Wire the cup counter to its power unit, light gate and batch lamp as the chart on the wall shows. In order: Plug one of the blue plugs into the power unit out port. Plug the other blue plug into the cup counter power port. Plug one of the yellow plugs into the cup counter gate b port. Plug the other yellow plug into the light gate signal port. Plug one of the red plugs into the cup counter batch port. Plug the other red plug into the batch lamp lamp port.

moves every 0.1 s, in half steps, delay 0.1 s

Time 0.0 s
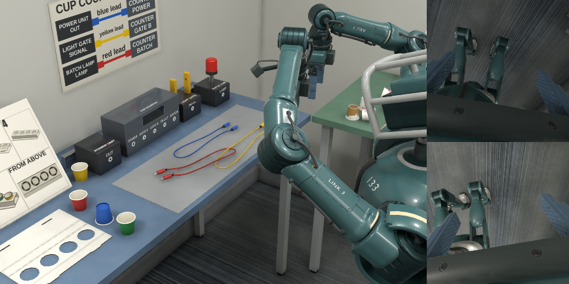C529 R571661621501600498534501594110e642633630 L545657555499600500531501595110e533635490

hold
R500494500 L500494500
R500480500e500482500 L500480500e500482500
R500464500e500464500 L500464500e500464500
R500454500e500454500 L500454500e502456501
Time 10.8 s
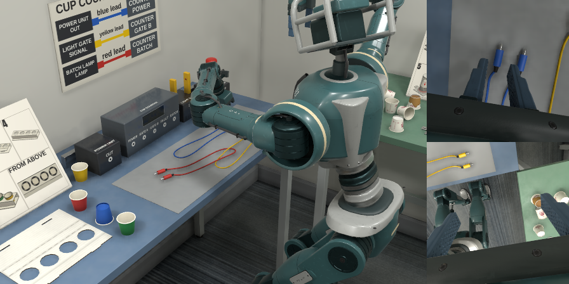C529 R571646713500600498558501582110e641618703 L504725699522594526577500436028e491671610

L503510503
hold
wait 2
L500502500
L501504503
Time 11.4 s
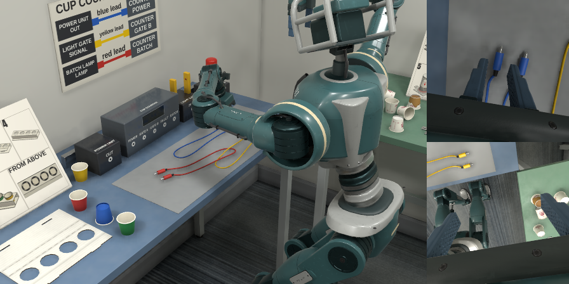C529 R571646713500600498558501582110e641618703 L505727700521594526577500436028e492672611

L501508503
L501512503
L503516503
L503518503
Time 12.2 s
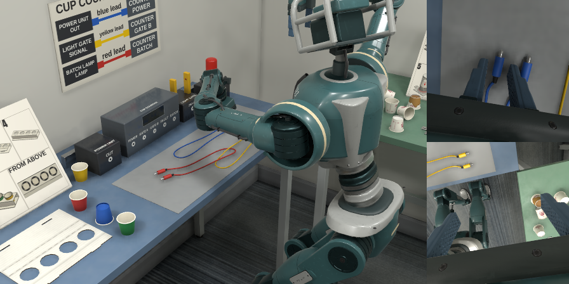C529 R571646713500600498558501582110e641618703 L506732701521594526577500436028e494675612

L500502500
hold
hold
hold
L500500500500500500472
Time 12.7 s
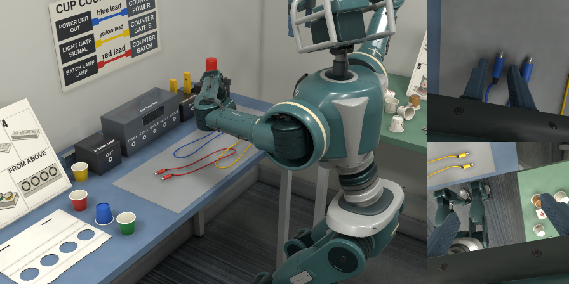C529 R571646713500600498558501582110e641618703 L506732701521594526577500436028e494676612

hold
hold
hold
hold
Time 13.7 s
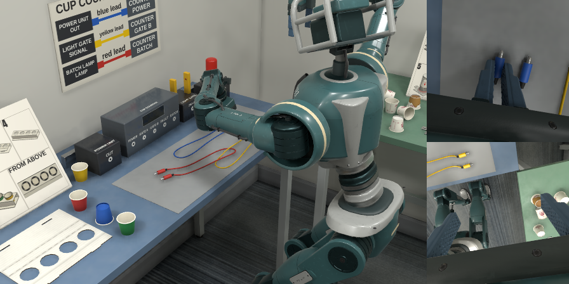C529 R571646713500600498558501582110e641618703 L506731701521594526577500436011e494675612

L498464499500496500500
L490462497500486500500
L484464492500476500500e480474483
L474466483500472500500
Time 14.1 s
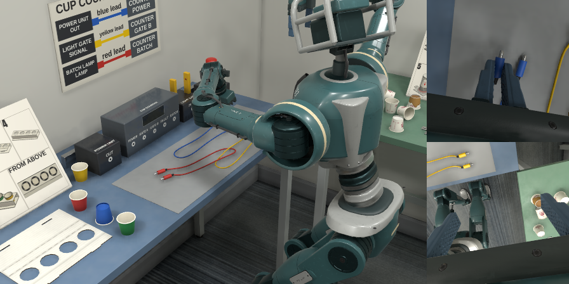C529 R571646713500600498558501582110e641618703 L504723700519594528582500443011e492672611

L466470476499472497500
L457474469499472497500
L453476464500470500500
L452482461500470500500
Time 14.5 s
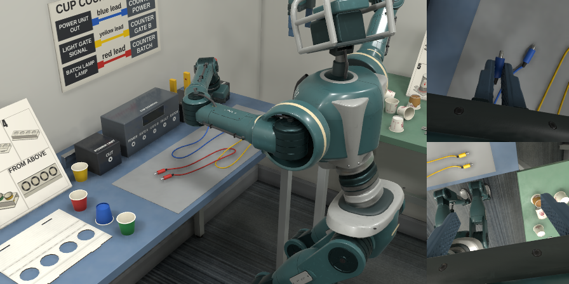C529 R571646713500600498558501582110e641618703 L496717694513594531592500462011e486667604

L453488464500472500500
L456494467500472500500e476486465
L460498468500472500500
L462500469498472499500
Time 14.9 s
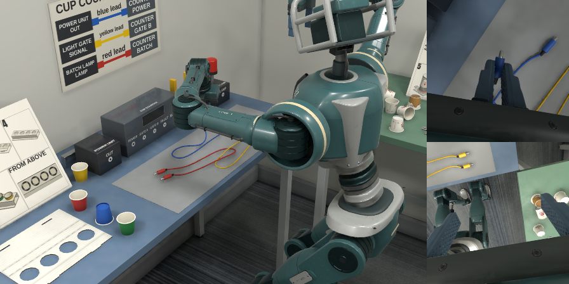C529 R571646713500600498558501582110e641618703 L486714686506594534599500483011e479665595

L464502469498470499500
L462502469499470502500
L464504467499472502500
L464504467500472500500
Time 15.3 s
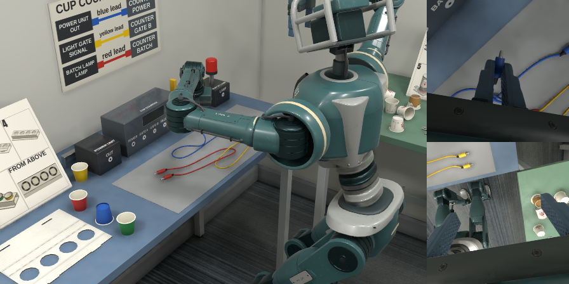C529 R571646713500600498558501582110e641618703 L478715679498594534600500505011e475664588

L464502467500472500500
L463502467500470500500
Re500502500 L461502464500470500500e489490469
L462502462498472499500
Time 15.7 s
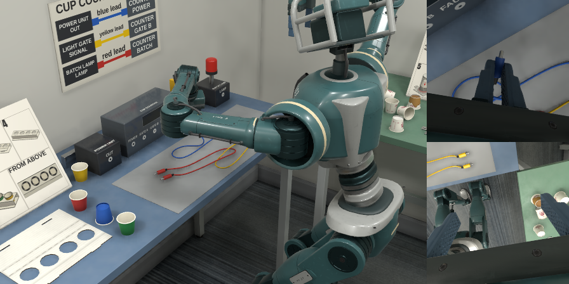C529 R571646713500600498558501582110e641618703 L471715672491594533597500525011e472664580

L463502460498472499500
L461502460500472500500
L457504458500472500500
L455504458500474500500
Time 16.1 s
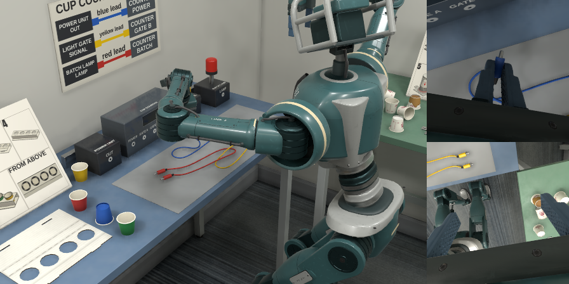C529 R571646713500600498558501582110e641618703 L462716662484594530588500548011e470662573

L457504458500476500500
L456504454500476500500
L456506450500476500500e495494463
L454508449500476500500
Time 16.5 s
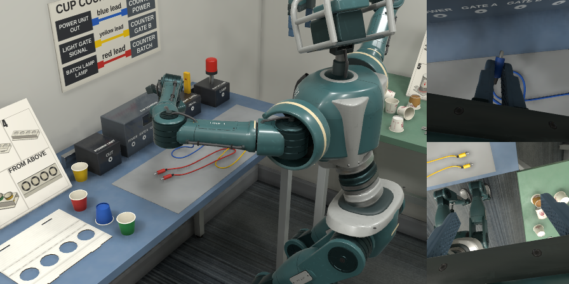C529 R571646713500600498558501582110e641618703 L452717652479594526577500563011e469663566

L454508449500478500500
L452508446500476500500
L454510449500476500500
L459508457499480502500
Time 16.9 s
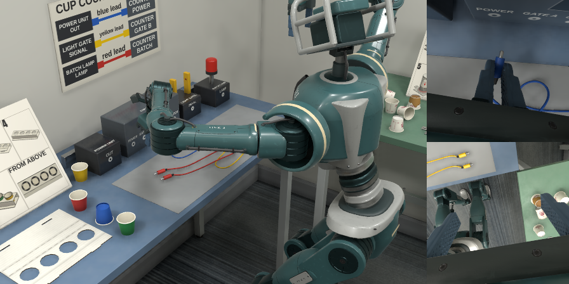C529 R571646713500600498558501582110e641619703 L442719641475594522565500576011e468663557

L469506465497486501500
L479504474498490499500
L486502485500494500500
hold
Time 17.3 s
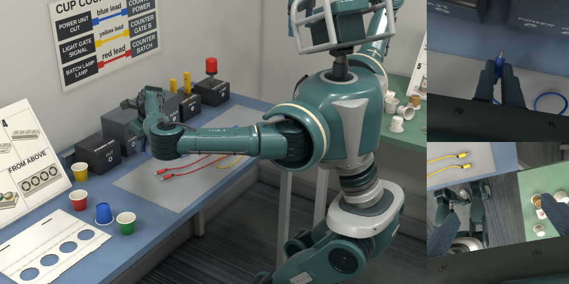C529 R571646713500600498558501582110e641619703 L436720634472594519557500582011e468664552

L499500497
hold
hold
L498500499
L493502496
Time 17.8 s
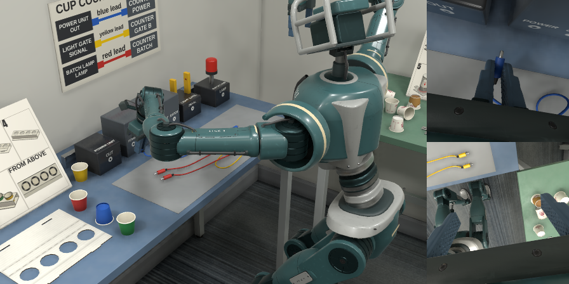C529 R571646713500600498558501582110e641619703 L435720633472594519556500583011e468664551

L488504492
L483504488
L479504487e501496492
L476506484
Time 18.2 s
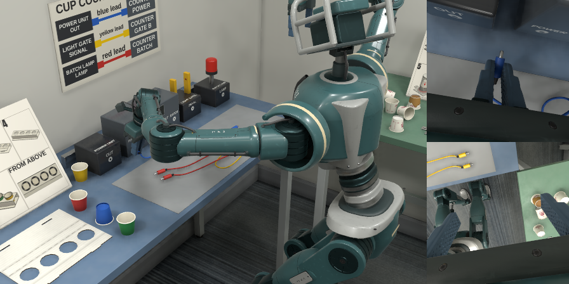C529 R571646713500600498558501582110e641619703 L432721631472594519556500583011e468665550

L475506481
L473508479
L473506481
L473506481
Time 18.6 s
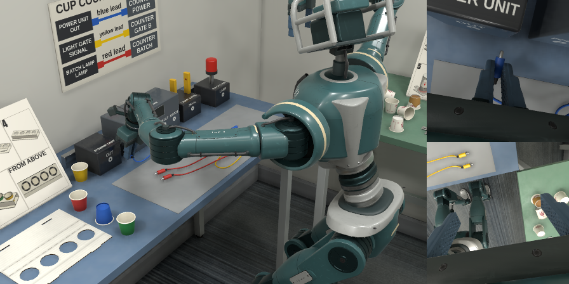C529 R571646713500600498558501582110e641618703 L427722628472594519556500583011e468665548

L475506481
L477506480
L480504483
L483504486
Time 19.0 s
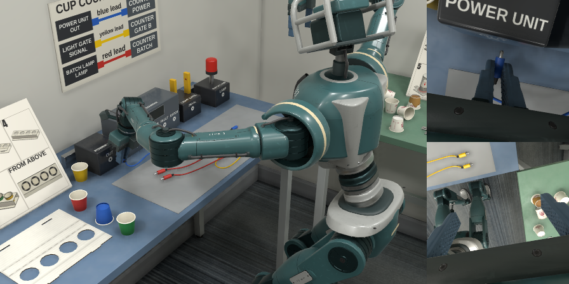C529 R571646713500600498558501582110e641618703 L421724623472594519556500583011e469666546

L488504492
L493502496
hold
hold
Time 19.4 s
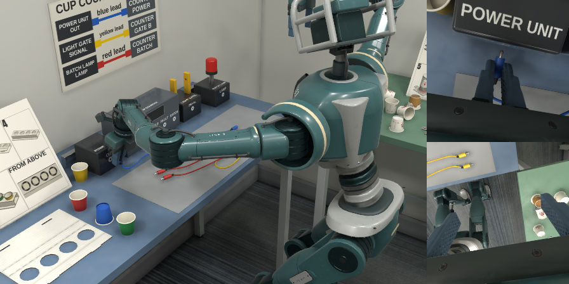C529 R571646713500600498558501582110e641618703 L419724621472594519556500583011e469666546

hold
L498500499
L497500501
L497500503
L497500503
L495500503
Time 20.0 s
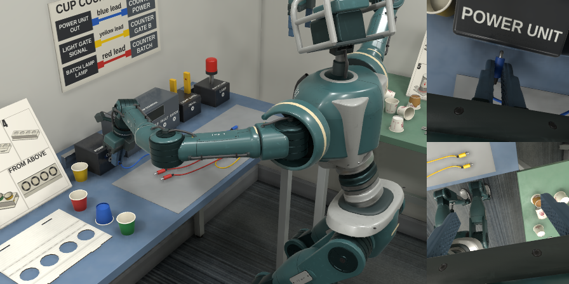C529 R571646713500600498558501582110e641618703 L418724622472594519556500583011e469666546

L494500504
L494500504
L494502504
L494502504
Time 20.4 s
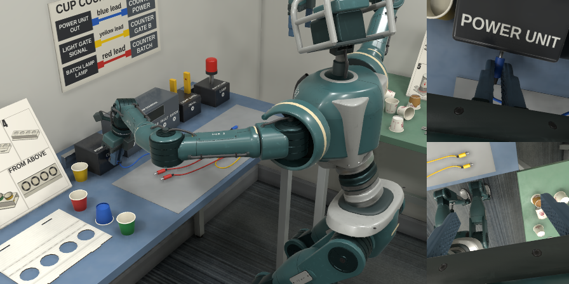C529 R571646713500600498558501582110e641618703 L417724622472594519556500583011e468667548

L494502504
hold
L495504503
hold
hold
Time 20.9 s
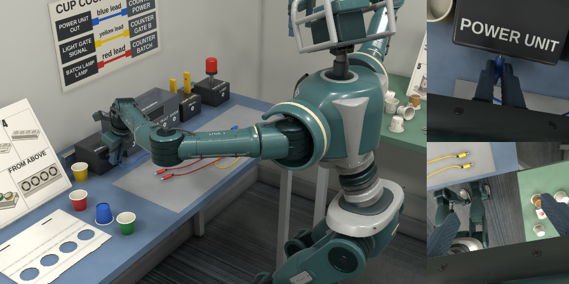C529 R571646713500600498558501582110e641618703 L417724623472594519556500583011e468667549

hold
L495504503
L494504504
L492504506
L492504506
L489504507
L489504507
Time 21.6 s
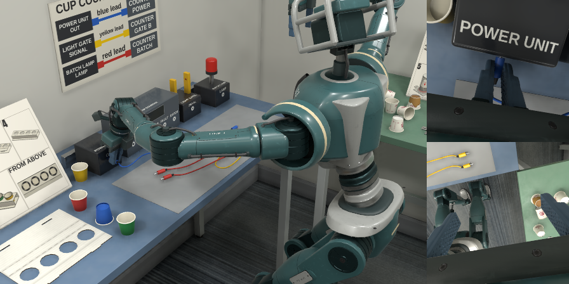C529 R571646713500600498558501582110e641618703 L417724623472594518556500583011e468667549

L491504508
L492502506
hold
hold
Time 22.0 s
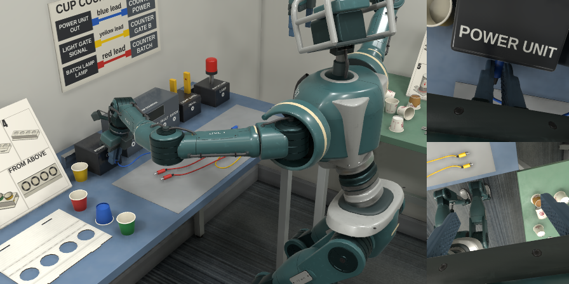C529 R571646713500600498558501582110e641618703 L416724623472594518556500583011e468667550

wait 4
L492502506
hold
L490502505
hold
hold
hold
L492502506
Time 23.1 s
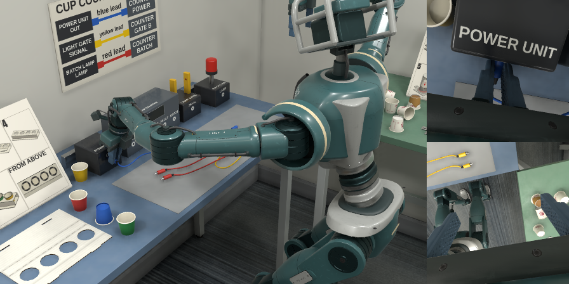C529 R571646713500600498558501582110e641618703 L416724623473595518556500583011e468667551

hold
L494502504
L495502503
L497502501
hold
L498502499
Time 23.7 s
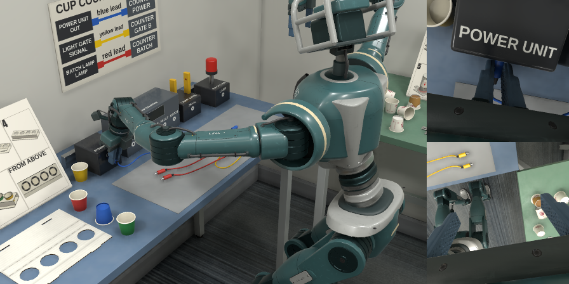C529 R571646713500600498558501582110e641618703 L416724624472594518556500583011e468667550

hold
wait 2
L498502499500498500517
hold
hold
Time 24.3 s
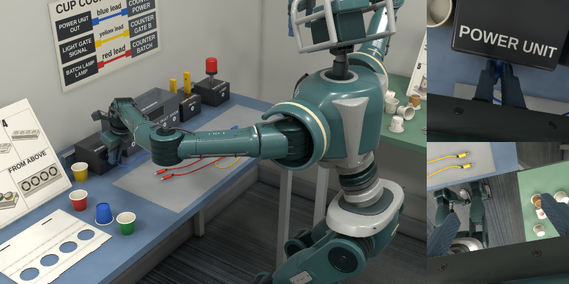C529 R571646713500600498558501582110e641618703 L416724623472594519556500583013e468667550

hold
hold
hold
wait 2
L503490497
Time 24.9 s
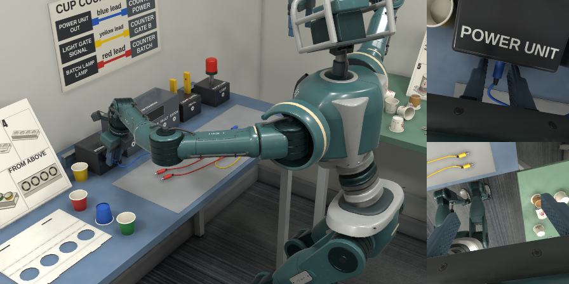C529 R571646713500600498558501582110e641618703 L415724623472594518556500583028e468667550

L506478496e499484491
L508462494
L515454494500502500500
L525456495501508498500
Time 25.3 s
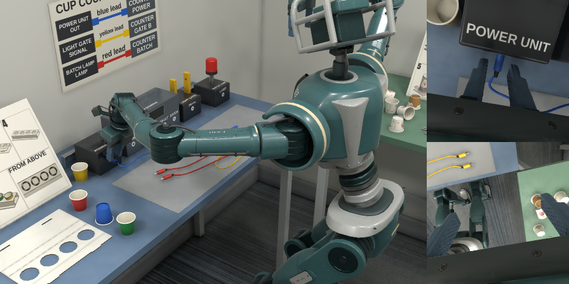C529 R571646713500600498558501582110e641618703 L417718622472594519556500583028e468664548

L532464500500512500500
L542472512500518500500
L551476525500522500500
L556480540500524500500
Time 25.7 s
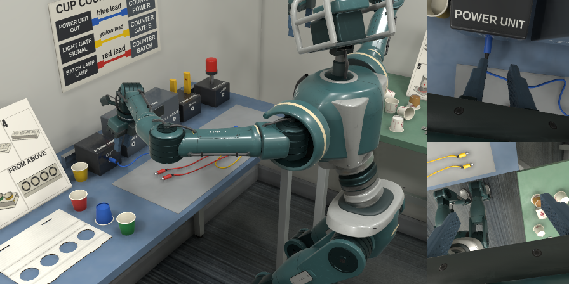C529 R571646713500600498558501582110e641618703 L425711624474594522565500576028e469661544

L565484551498524499500e499484523
L571488559498522499500
L572488564500522500500
L570492561501524498500
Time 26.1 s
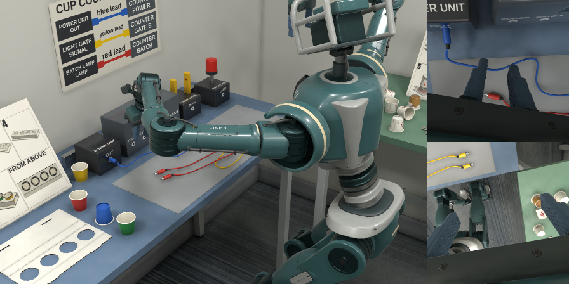C529 R571646713500600498558501582110e641619703 L439707635478594525577501564028e469659549

L567496558501524498500
L563498552500526500500
L562498550500526500500e501494534
L557500544500528500500
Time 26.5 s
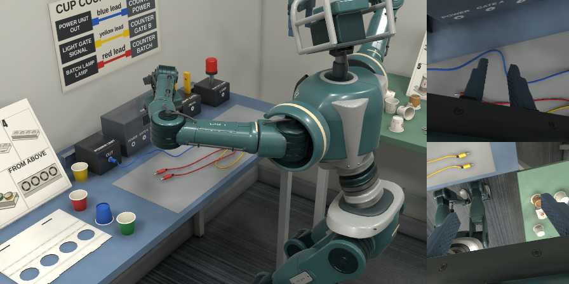C529 R571646713500600498558501582110e641619703 L453706648483594529588501548028e468659557

L558502542500530500500
L556506541501530498500
L554504541501530498500
L552502540500530500500
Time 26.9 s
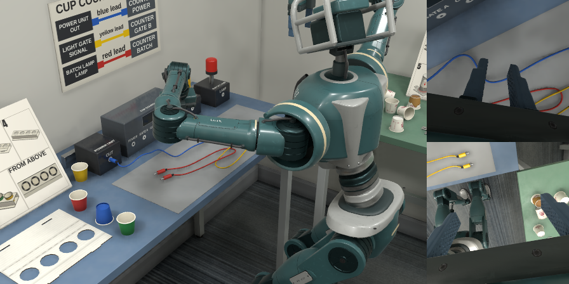C529 R571646713500600498558501582110e641618703 L464707656490594532595500530028e469659565

L555504539502532501500
L555506539502532501500e507502536
L553506538500530500500
L553508538500530500500
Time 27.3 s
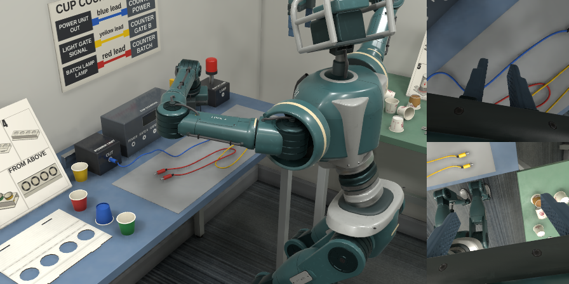C529 R571646713500600498558501582110e641618703 L477708666498594534600500504028e470660573

L551510538500530500500
L550510540500530500500
L550514540500530500500
L550514540501530498500e519504544
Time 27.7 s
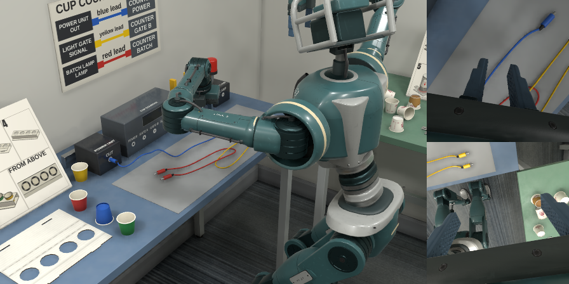C529 R571646713500600498558501582110e641618703 L489710675506594533598500481028e473662583

L552516540501530498500
L551522538500530500500
L551532538500532500500
L551542538502530501500
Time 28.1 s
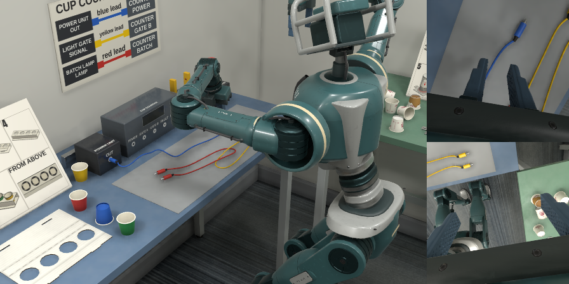C529 R571646713500600498558501582110e641619703 L500715684514594530591500459028e478664593

L549548537502528501500
L540542532500524500500
L530534525500520500500
L520524515500514500500
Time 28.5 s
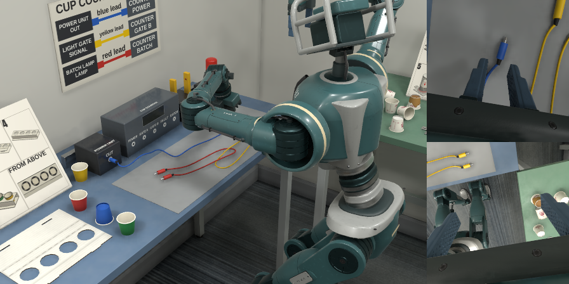C529 R571646713500600498558501582110e641619703 L510724692520594527581500441028e485670603

L511516510502508501500
hold
L501502503500500500500
L500500500
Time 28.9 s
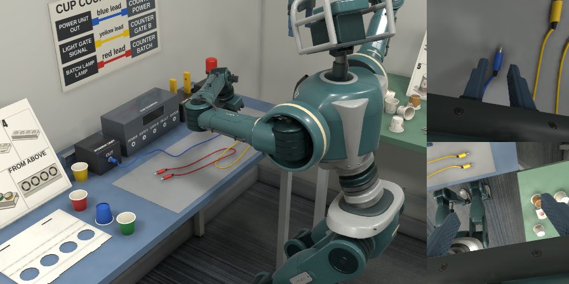C529 R571646713500600498558501582110e641619703 L512727694521594526577500437028e487673606

hold
hold
L500502500
L500506500
L501510503
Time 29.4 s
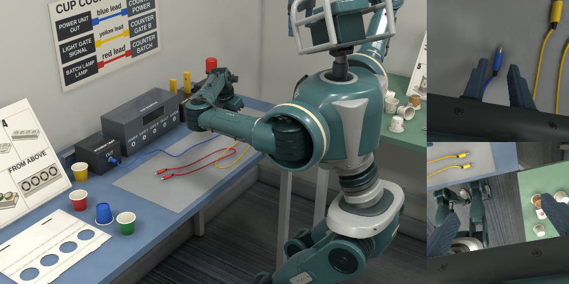C529 R571646713500600498558501582110e641619703 L512727694521594526577500437028e487673606

L501512503
L503514503
L503518505
L503516505
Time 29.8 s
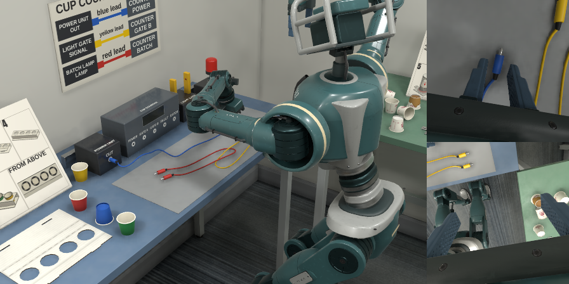C529 R571646713500600498558501582110e641619703 L513730694521594526577500437028e488674606

L503512503
L502508501
L502504501
Le501492503
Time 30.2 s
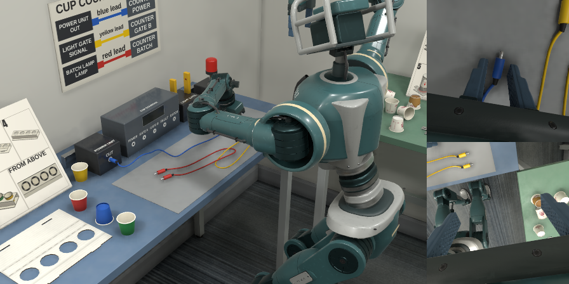C529 R571646713500600498558501582110e641619703 L513732695521594526577500437028e489676607

hold
hold
hold
L500500500500500500472
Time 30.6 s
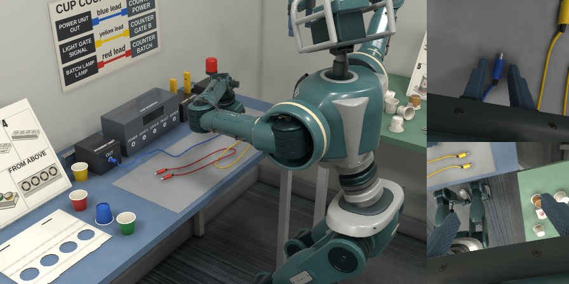C529 R571646713500600498558501582110e641618703 L513732695521594526577500437028e489675607

hold
hold
hold
hold
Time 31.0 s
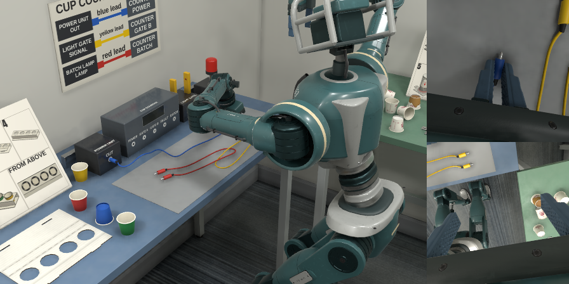C529 R571646713500600498558501582110e641618703 L513732695521594526577500437011e489675607

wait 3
L498492499
L499480497
L501470498
L500466500500496500500
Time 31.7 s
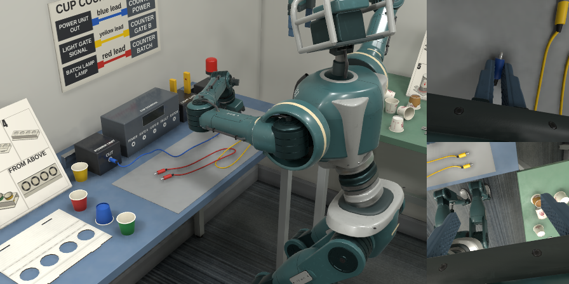C529 R571646713500600498558501582110e641618703 L513730695521594526577500437011e489674607

L490464497500486500500
L481464494500476500500
L470468490500472500500
L461474485500472500500
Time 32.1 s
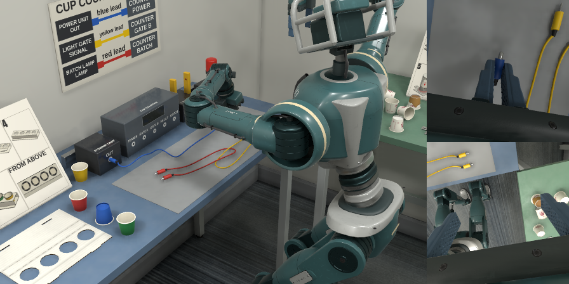C529 R571646713500600498558501582110e641618703 L510722693518594529585500447011e487670605

L452478478500472500500
L447480474500470500500e475480468
L445484474500470500500
L445488474500472500500
